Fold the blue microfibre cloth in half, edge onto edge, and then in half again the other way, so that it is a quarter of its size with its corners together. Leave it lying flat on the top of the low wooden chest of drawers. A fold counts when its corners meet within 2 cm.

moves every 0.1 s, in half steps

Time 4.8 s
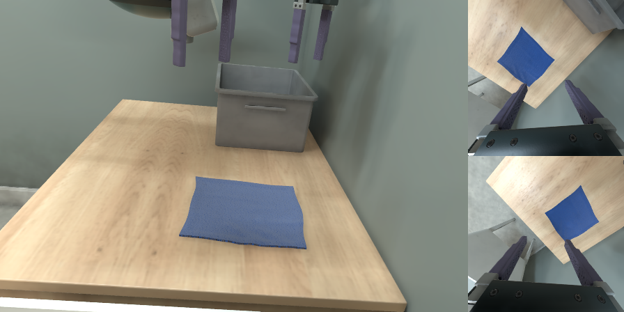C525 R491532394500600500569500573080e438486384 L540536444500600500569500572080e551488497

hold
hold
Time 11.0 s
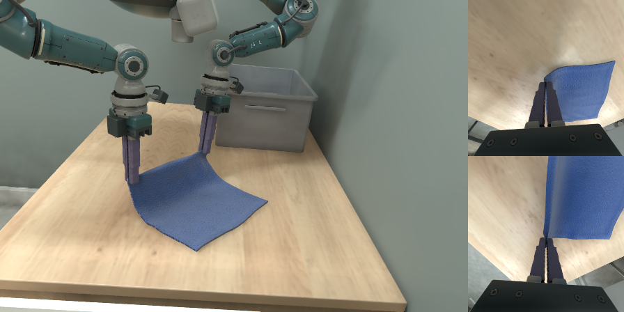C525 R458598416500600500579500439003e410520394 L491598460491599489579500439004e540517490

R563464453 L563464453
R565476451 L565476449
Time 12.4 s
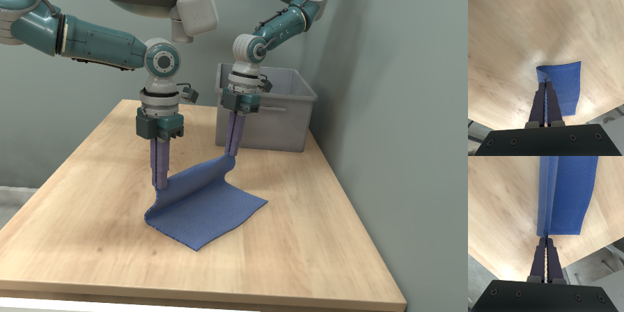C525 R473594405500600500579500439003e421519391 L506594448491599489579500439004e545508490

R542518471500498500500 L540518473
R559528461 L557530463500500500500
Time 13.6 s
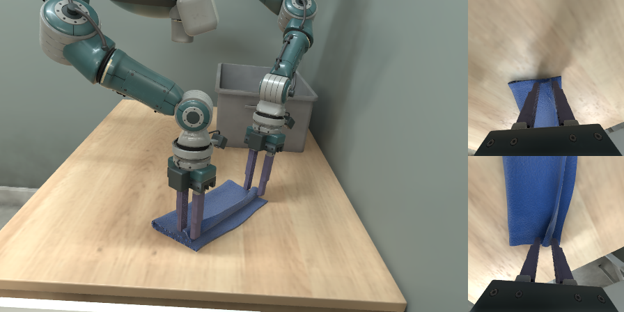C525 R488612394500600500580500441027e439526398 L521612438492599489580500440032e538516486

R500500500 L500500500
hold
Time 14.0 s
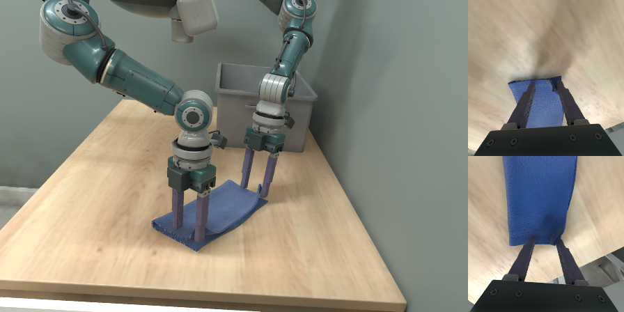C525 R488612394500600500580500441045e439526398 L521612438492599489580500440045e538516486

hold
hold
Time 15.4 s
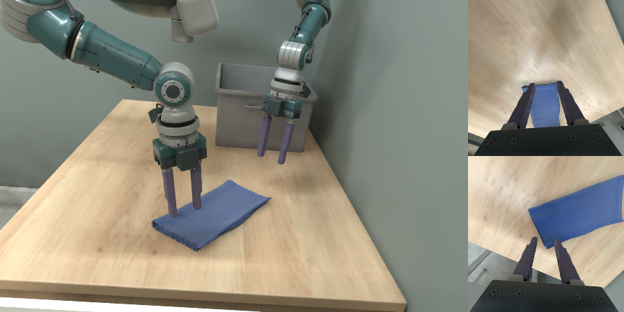C525 R486601395510599509582487556036e430517390 L530595451492599489580500440045e549504499

R498528500502432494500 L520494526
R500522500500446494500 L516492520
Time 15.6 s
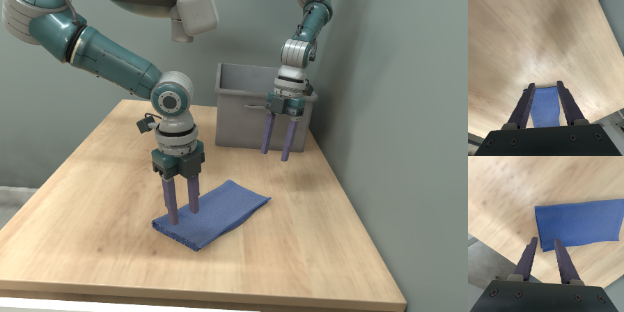C525 R486604395509599512567485573036e431518391 L532595453492599488580500440045e550503503

R500512500500470496500
R498504500500488498500
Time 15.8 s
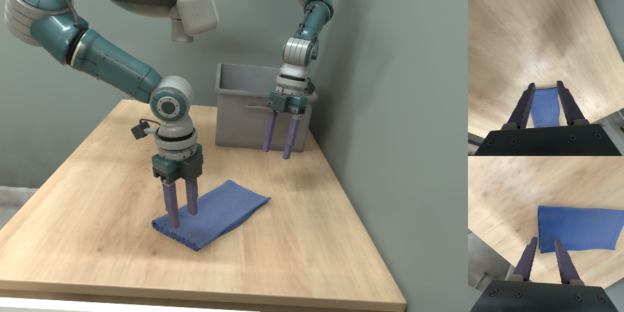C525 R486605395509599513560484578036e432518391 L533594454492599489580500440045e551502504

R500500500 L500500500
hold
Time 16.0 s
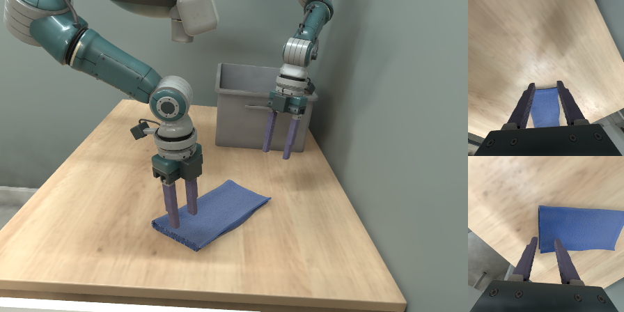C525 R486605395510599513560484579036e432518391 L533594454492599489580500440045e551502504

hold
R500524498
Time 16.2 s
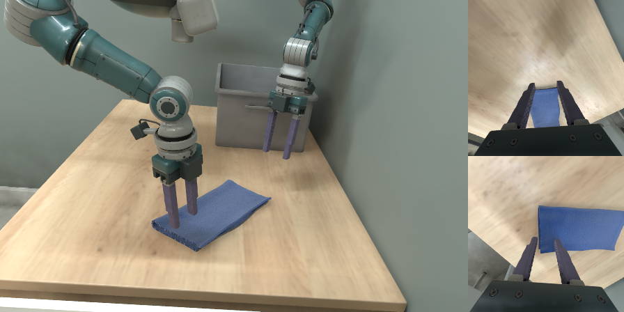C525 R486605395510599513560484579036e432518391 L533594454492599489580500440045e551502504

R498548496500498500500
R496554498
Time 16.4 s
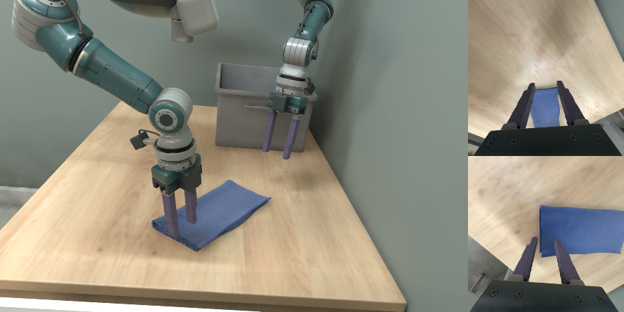C525 R486611395509599513559484579036e433521393 L533594454492599489580500440045e551502504

R498540498
R498526498
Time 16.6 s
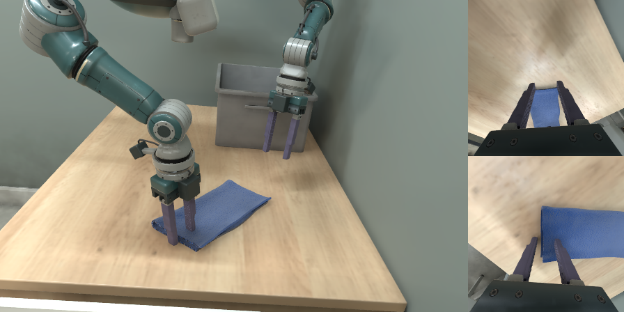C525 R485615395509599513559484579036e435523395 L533594454492599489580500440045e551502504

R500518500
R500510500
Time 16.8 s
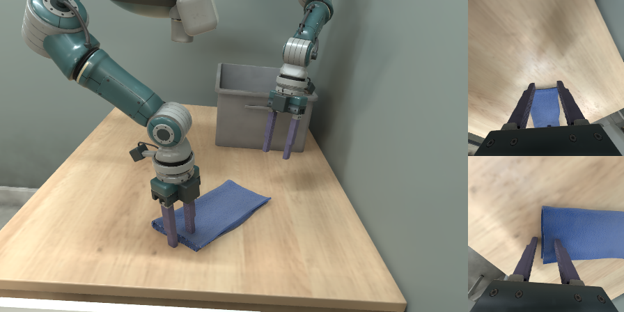C525 R485615395509599513559484579035e436523395 L533594454492599489580500440045e551502504

R500508500498500500465
hold
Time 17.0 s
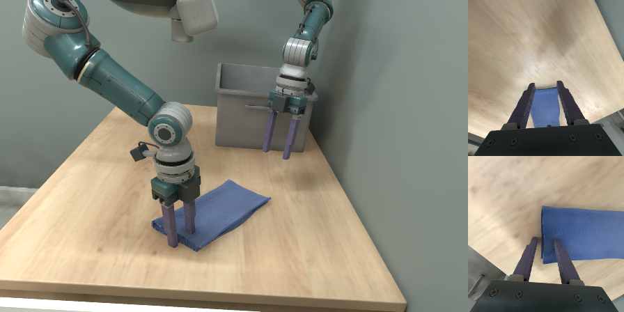C525 R485615395509599512559485579035e436523395 L533594454492599489580500440045e551502504

hold
R500508500
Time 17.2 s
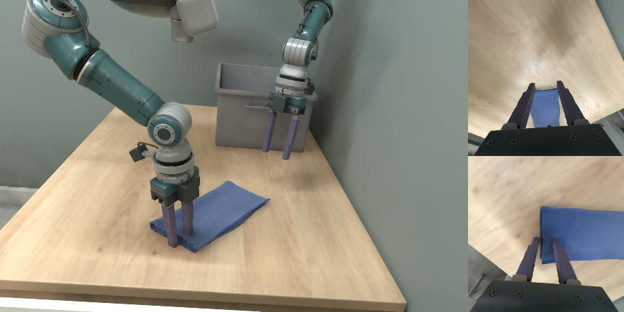C525 R485615394509599512559486579025e436523395 L533594454491599489580500440045e551502504

R504506504502500498500
R504506506
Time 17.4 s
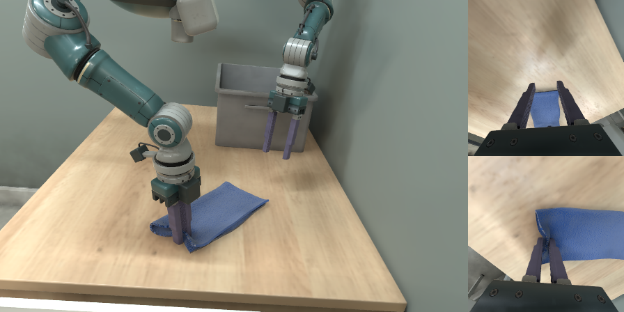C525 R486615395510599513559484579008e436524395 L533594454492599489580500440045e551502504

hold
hold
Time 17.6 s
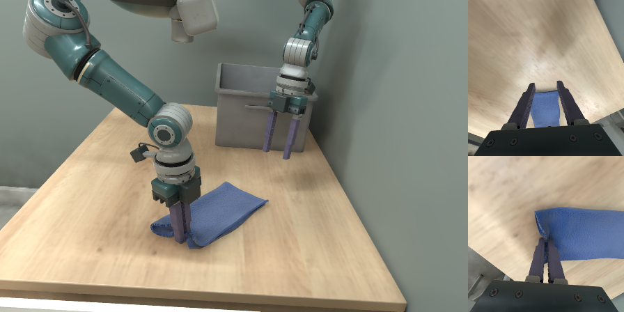C525 R486615395510599513559484579006e436524395 L533594454492599489580500440045e551502504

hold
hold
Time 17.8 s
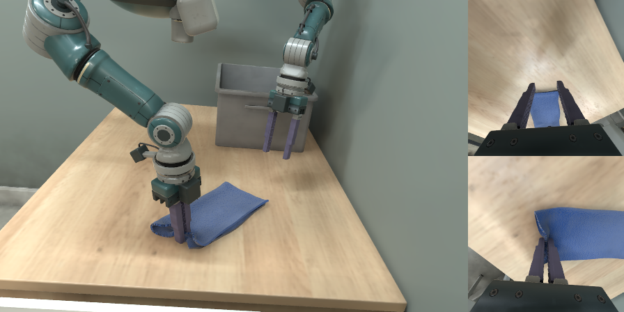C525 R486615395510599513559484579006e436524395 L533594454492599489580500440045e551502504

R498484502
R500460508
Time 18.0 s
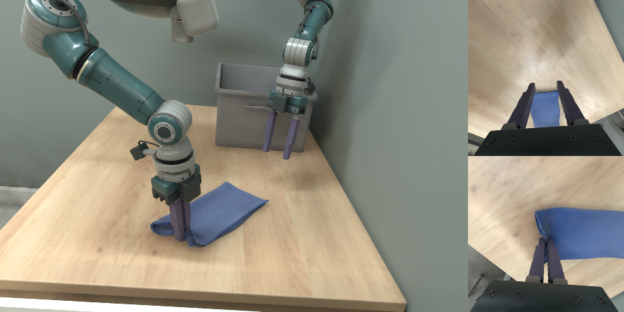C525 R486613395510599512559484579005e435523395 L533594454492599489580500440045e551502504

R510438518
R520430526
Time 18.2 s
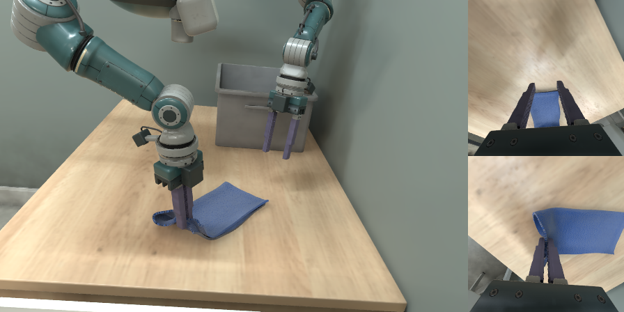C525 R487607397510599512559485579005e433520393 L533594454492599489580500440045e551502504

R529430536
R533438545
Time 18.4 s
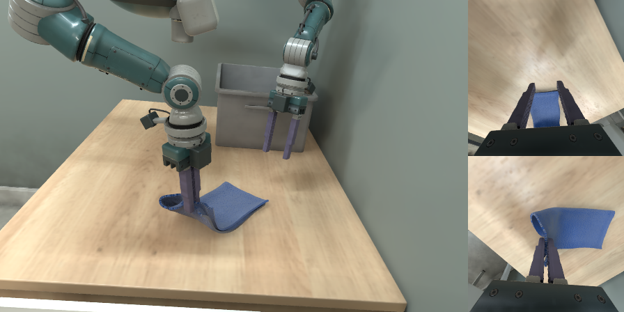C525 R490600401510599512559485579005e433518391 L533594454492599489580500440045e551502504

R541448555
R543460557
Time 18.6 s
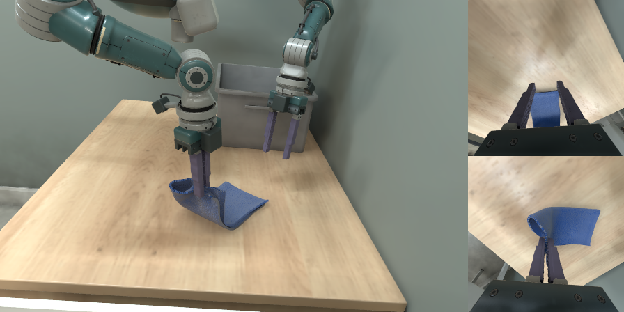C525 R494595406509599512559485579005e436516391 L533594454492599489580500440045e551502504

R541474555
R535484549
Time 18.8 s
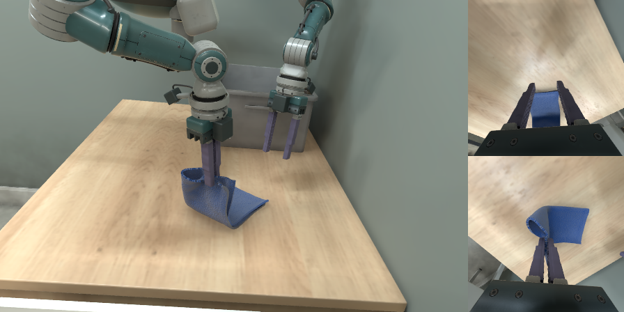C525 R498592412509599512559485579005e440516392 L533594454492599489580500440045e551502504

R522492530
hold
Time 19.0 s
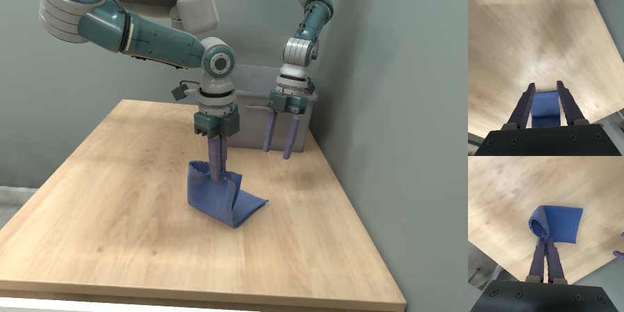C525 R500592414509599512559485579005e443516393 L533594454492599489580500440045e551502504

hold
hold
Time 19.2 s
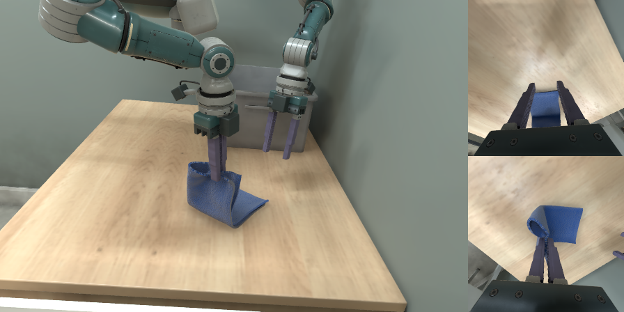C525 R500592414509599512559485579005e443516393 L533594454492599489580500440045e551502504

hold
hold
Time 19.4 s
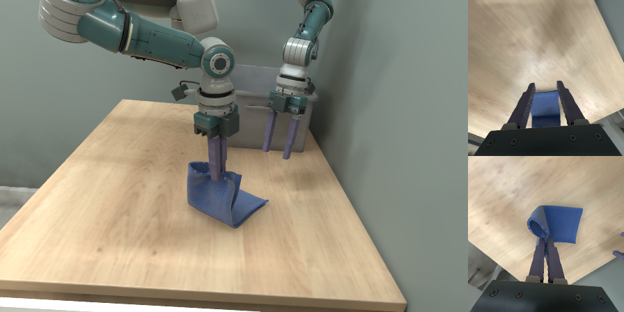C525 R500592414509599512559484579005e443516393 L533594454492599489580500440045e551502504

R520512526
R537524553
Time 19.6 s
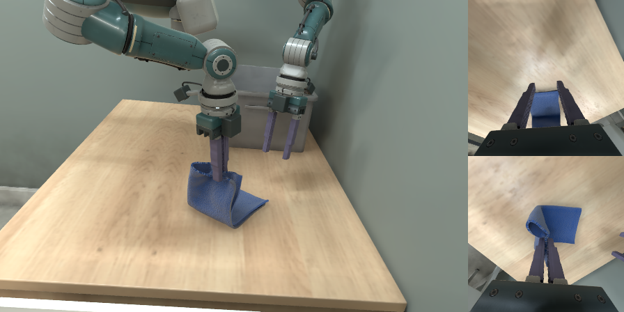C525 R502593417509599513559484579005e444517394 L533594454492599489580500440045e551502504

R549544569
R543558563
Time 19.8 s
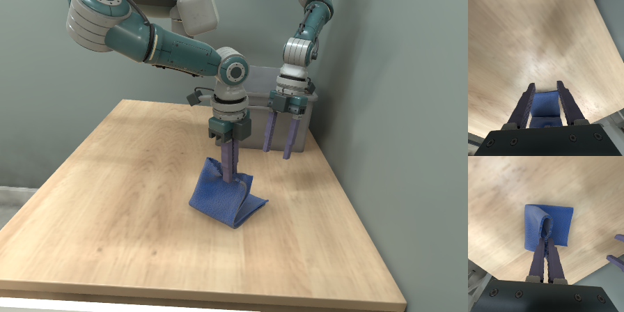C525 R507598424509599512559485579005e450520399 L533594454492599489580500440045e551502504

R529564544
R518558524
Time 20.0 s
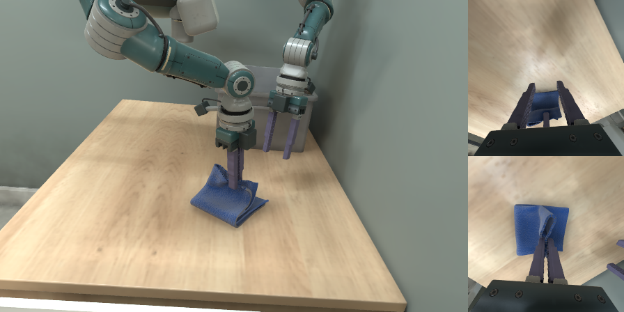C525 R510604428509599512559485579005e455523404 L533594454492599489580500440045e551502504

R508536508
R502514502
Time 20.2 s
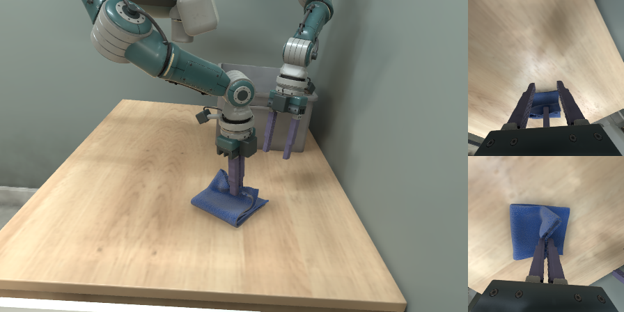C525 R511607429509599512559484579005e456525407 L533594454492599489580500440045e551502504

hold
hold
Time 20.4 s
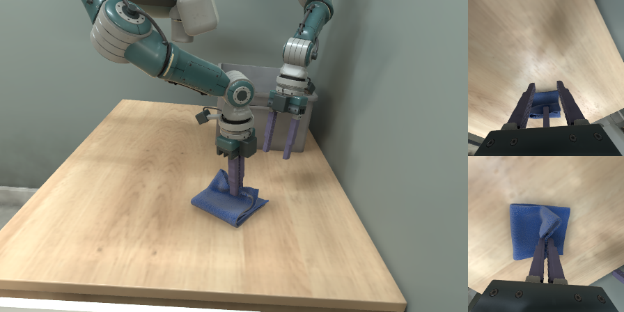C525 R511608429510599512559484579005e456525407 L533594454492599489580500440045e551502504

R510510514
R520518526500500500540
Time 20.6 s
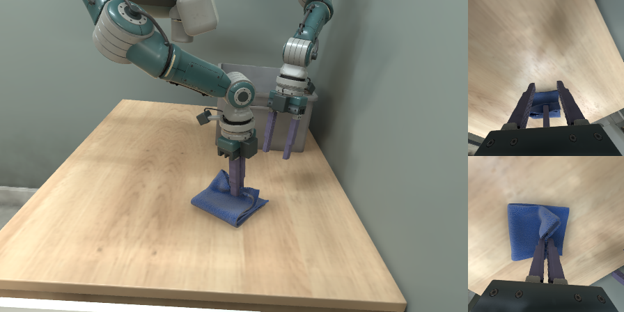C525 R512609431509599513559484579005e457525408 L533594454492599489580500440045e551502504

R518514524500500500540
R508504510500500500540
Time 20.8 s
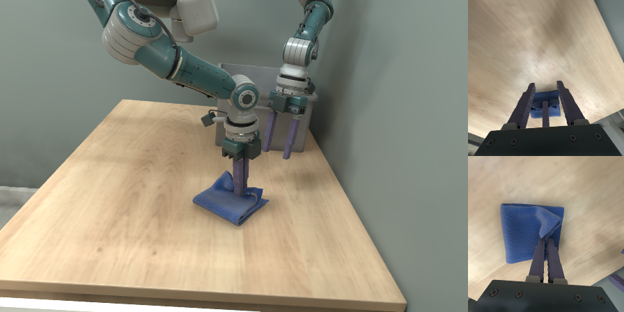C525 R513610433509599513559484579012e459526412 L533594454492599489580500440045e551502504

R500500498500500500540
R500500498500500500534
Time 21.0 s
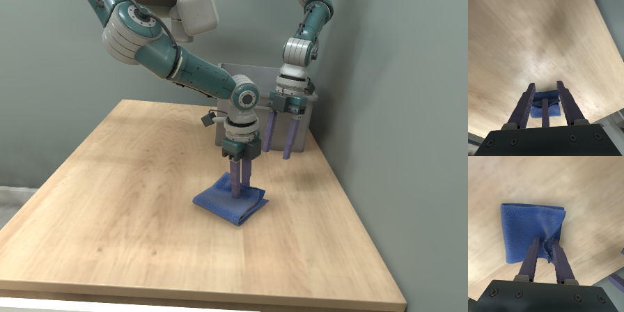C525 R513610433509599513559484579030e460526412 L533594454492599489580500440045e551502504

hold
hold
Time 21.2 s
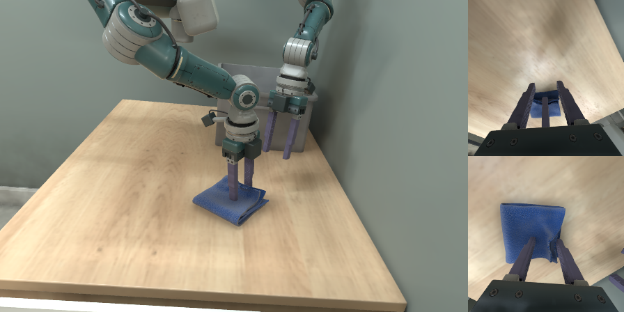C525 R513610433509599513559484579048e460526412 L533594454492599489580500440045e551502504

hold
hold
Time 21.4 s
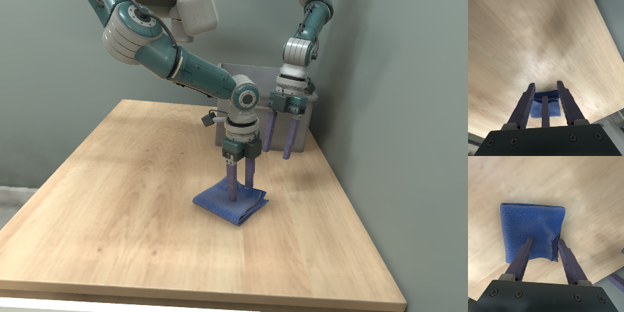C525 R513610433509599513559484579050e460526412 L533594454492599489580500440045e551502504

hold
R500474500
